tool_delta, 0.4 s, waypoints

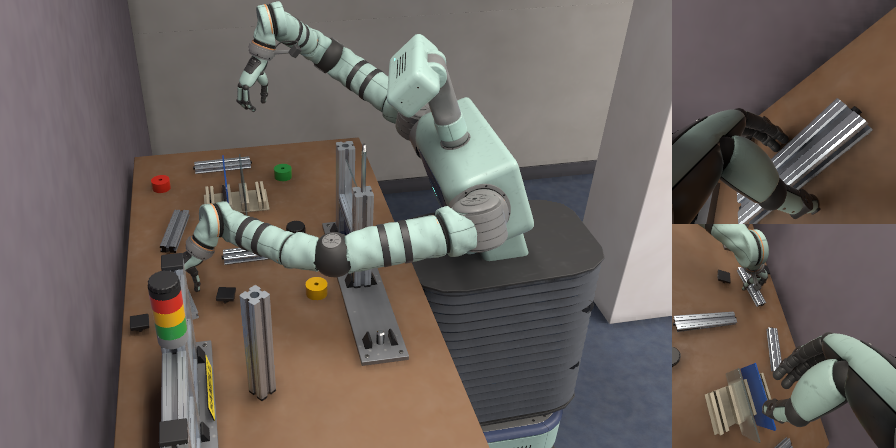R -190 829 1670, 14 97 18, -76 22 -61, 22, tips 10 22 104, 18 57 105, 3 56 105. L -352 1125 1314, 0 100 0, 89 0 46, 61, tips 13 -2 105, 18 -76 105, 3 -76 105. Base. Camera 1142, 0 58 81, 100 0 0

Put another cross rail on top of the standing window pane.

R501500500500500501499t500500500i500500500m500500501 L500500500500500500460t503472500i501514501m499515501 B500500500
